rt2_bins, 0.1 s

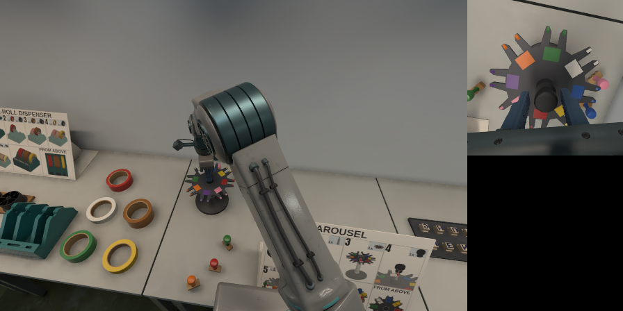R 520 315 181, 0 0 -100, 97 25 0, 43. Base. Camera 4 160 813, 70 8 -71, 12 -99 0

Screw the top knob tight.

0 128 128 128 128 128 170 155 128 128 128
